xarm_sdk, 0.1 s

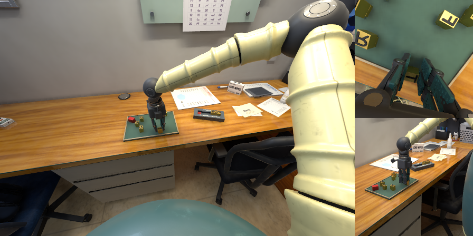R 588 119 42, 0 1 -100, 36 -93 0, 25. Camera 134 2 511, 74 2 -67, 3 -100 0
arm.set_servo_cartesian([588.1, 118.7, 42.0, -179.8, -0.2, 21.4])
arm.set_gripper_position(193)

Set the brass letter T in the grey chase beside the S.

arm.set_servo_cartesian([588.2, 118.5, 47.8, -179.8, -0.2, 21.3])
arm.set_gripper_position(0)
